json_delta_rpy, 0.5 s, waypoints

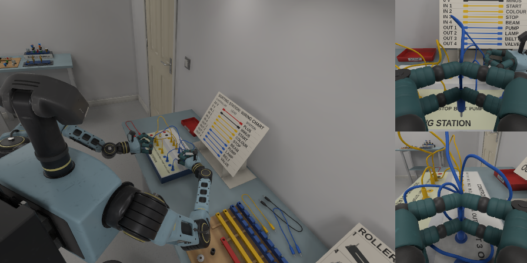R 627 -91 102, 60 80 -7, 80 -60 0, 0, tips 19 -5 109, 19 6 109, -19 7 108, -19 -7 109. L 546 47 179, 80 -60 -7, -60 -80 0, 0, tips 19 5 109, 19 -6 109, -19 -7 108, -19 7 109. Base. Camera -163 -434 862, 77 27 -58, 39 -92 9

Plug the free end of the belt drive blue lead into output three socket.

{"right": {"position": {"x": -0.5, "y": -1.1, "z": -0.2}, "rotation": {"roll": -0.6, "pitch": 0.3, "yaw": -0.3}, "grip": 0.13, "thumb": {"thumb_x": 0.0, "thumb_y": -10.8, "thumb_z": -0.4}, "index": {"index_x": 0.0, "index_y": 9.2, "index_z": -0.4}, "middle": {"middle_x": 0.0, "middle_y": 9.0, "middle_z": 0.7}, "ring": {"ring_x": 0.0, "ring_y": -9.3, "ring_z": -0.3}}, "left": {"position": {"x": 0.0, "y": 0.0, "z": 0.1}, "rotation": {"roll": -0.1, "pitch": 0.2, "yaw": -0.2}, "thumb": {"thumb_x": 0.0, "thumb_y": -7.3, "thumb_z": -6.1}, "index": {"index_x": 0.0, "index_y": 10.4, "index_z": -8.2}, "middle": {"middle_x": 0.0, "middle_y": 8.5, "middle_z": -7.2}, "ring": {"ring_x": 0.0, "ring_y": -8.3, "ring_z": -7.3}}, "base": {"forward": 0.1, "left": -0.1, "turn_left": 0.0}}
